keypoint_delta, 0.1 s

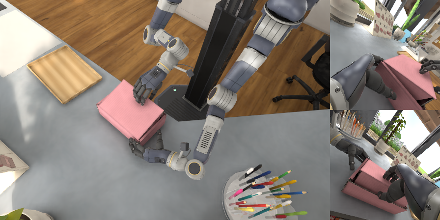R 3 692 458, -25 93 -28, -62 -37 -69, 46, tips 15 18 124, 21 77 126, 4 79 126, -13 77 122, -28 79 109. L 6 751 317, -36 34 87, 92 0 38, 96, tips 15 13 123, 21 -106 124, 4 -106 125, -12 -107 122, -28 -104 102. Base. Camera 1554, 10 86 51, 99 -11 0

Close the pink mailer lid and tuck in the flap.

R496500495510500511513512515t499499500i500500500m500498500r500500500 L500500500495500498504499501t500499500i500500500m500500500r500500500l499499500 B500500500
